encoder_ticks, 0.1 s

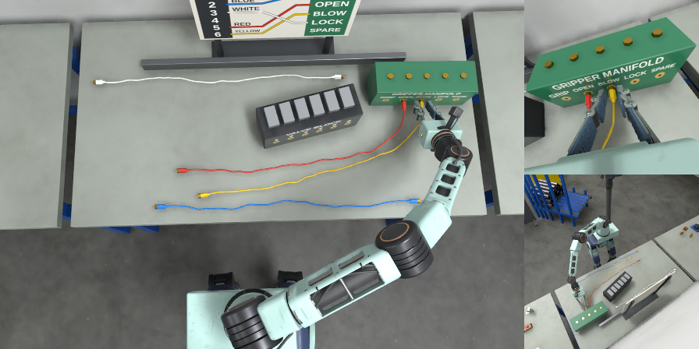R joints 67 71 24 61 -139 -31 -95, 613 -530 68, 76 -2 -65, -2 -100 1, 24. Torso joints 425. Base. Camera 153 -28 1352, 20 -1 -98, -3 -100 0
2806,2851,2321,2737,469,1699,971,24,425,0,0,2048

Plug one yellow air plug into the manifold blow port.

2807,2848,2322,2740,469,1699,970,27,425,0,0,2048
